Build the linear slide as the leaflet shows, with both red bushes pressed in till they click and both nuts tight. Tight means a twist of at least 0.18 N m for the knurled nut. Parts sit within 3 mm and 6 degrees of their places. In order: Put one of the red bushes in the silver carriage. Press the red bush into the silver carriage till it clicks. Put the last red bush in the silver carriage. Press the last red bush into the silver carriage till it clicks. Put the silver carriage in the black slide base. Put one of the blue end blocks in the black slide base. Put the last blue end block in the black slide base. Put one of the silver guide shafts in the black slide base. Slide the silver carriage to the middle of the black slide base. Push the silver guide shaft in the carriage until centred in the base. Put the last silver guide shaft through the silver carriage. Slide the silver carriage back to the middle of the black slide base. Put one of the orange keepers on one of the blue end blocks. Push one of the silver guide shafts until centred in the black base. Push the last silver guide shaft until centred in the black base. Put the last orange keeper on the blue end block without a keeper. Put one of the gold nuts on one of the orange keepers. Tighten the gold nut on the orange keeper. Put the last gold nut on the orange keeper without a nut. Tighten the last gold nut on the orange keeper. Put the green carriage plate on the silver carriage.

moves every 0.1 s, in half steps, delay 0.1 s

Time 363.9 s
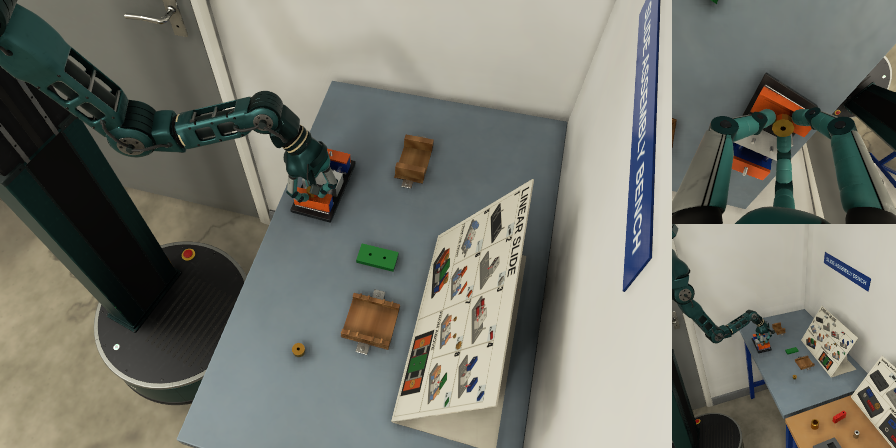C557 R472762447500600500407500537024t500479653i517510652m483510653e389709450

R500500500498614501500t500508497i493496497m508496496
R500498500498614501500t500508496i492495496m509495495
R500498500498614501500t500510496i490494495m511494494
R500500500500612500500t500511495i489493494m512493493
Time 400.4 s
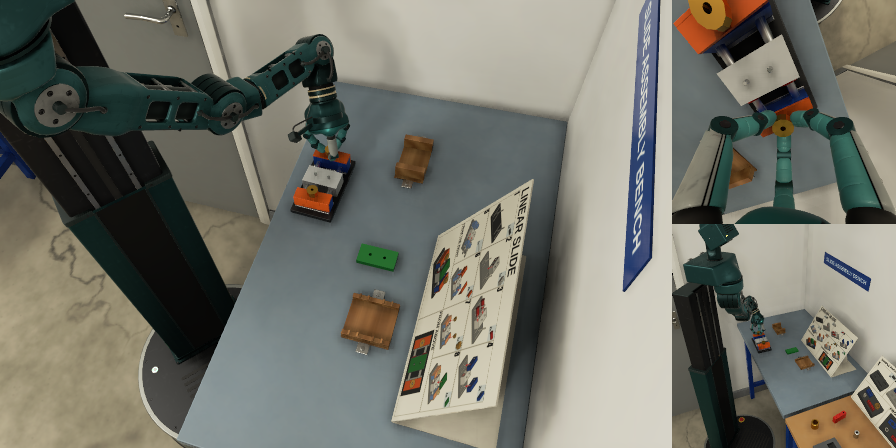C557 R482762475501600500494500600020t500481652i515509651m484509652e438685446

hold
hold
R497498497500500500500 B500500500
hold
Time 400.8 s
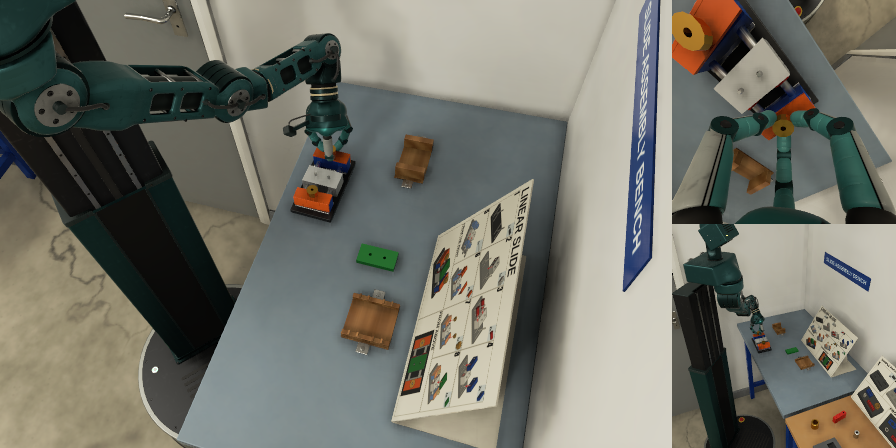C557 R482762475500600500499500600020t500481652i515509651m484509652e439684446

hold
hold
R499498498501496502500t500509495i489494494m513492493
R500498497501484502500t500504498i495497498m505497497
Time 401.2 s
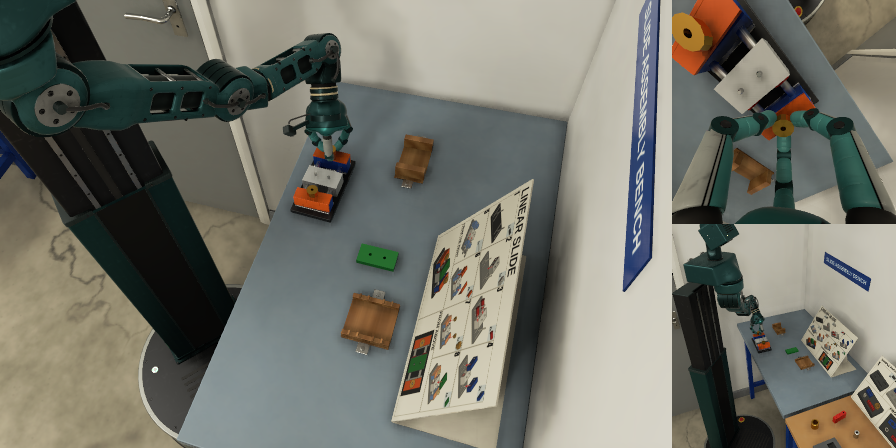C557 R482762475500600499500501600020t500481652i515509651m484509652e439684447

R500500497503446500500t500499500i501500500m499500500
R499500498503408500500t500499500
R499498498502388499500t500498500i501501500m498501500
R499500498502382499500t500498500i501501500m498501500
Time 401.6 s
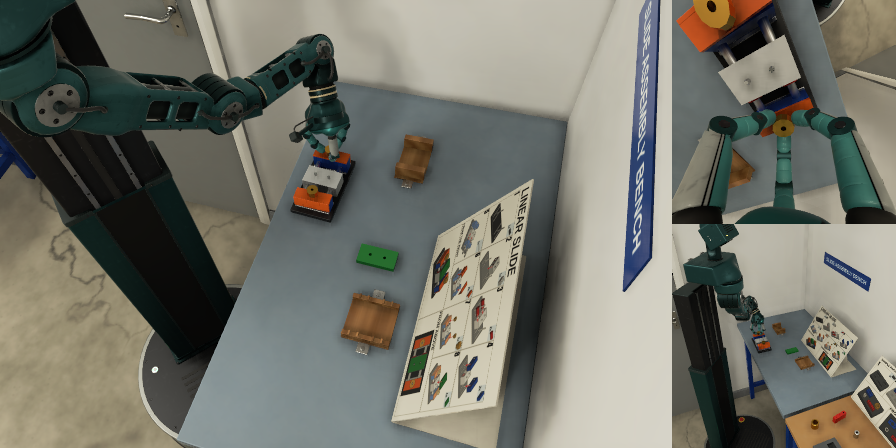C557 R482761475499600500457500590024t500479652i517510652m482510652e430695440

R499500498500382500500t500497500i503501500m498501500
R500500500499382498500t500498500i502501500m498501500
R500500500502384499500
R500500500503384497500t500499500i501501500m498501500
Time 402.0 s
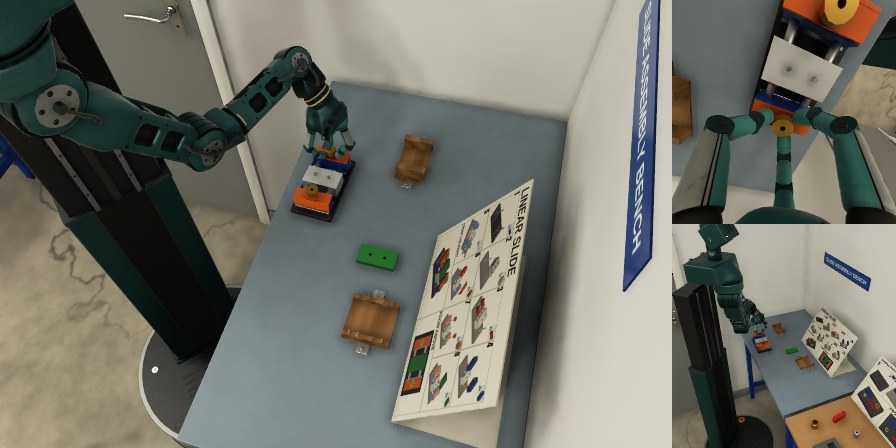C557 R482761474499600499408499538029t500477652i519511652m480511652e423703432

R500500500503384497500i502501500
R502500499502392499500t500499500i502501501
R503500500502430499500i502501501
hold
